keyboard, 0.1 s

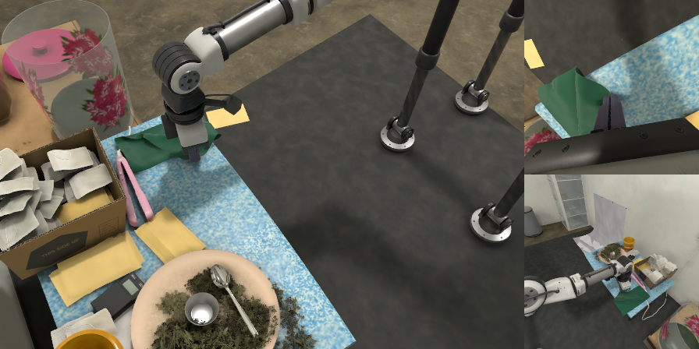R -138 719 580, -1 100 3, 32 3 -95, 1. Camera 737, 0 81 59, 100 1 0

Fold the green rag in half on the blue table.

> a2 r12 w6 e3 x1
